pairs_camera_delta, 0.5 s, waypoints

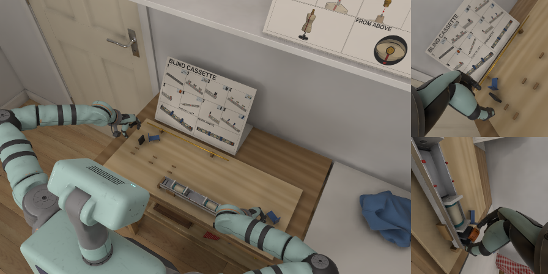R 189 307 1098, 47 73 49, 50 -68 54, 26, tips 13 13 105, 13 66 106, 5 36 62. L -295 -22 1300, 0 62 78, -67 58 -46, 31, tips 13 -10 104, 13 -69 105, 5 -37 62. Base. Camera 1128, 0 -62 -78

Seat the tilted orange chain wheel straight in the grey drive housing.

R: position x=+0 y=+2 z=+3 grip=-26 thumb thumb_x=+0 thumb_y=+10 thumb_z=+0 index index_x=+0 index_y=-15 index_z=-2 middle middle_x=+0 middle_y=+0 middle_z=+0 | L: position x=+0 y=+0 z=+0 thumb thumb_x=+0 thumb_y=-1 thumb_z=+0 index index_x=+0 index_y=+0 index_z=+0 middle middle_x=+0 middle_y=+0 middle_z=+0 | base forward=+0 left=+0 turn_left=+0.0
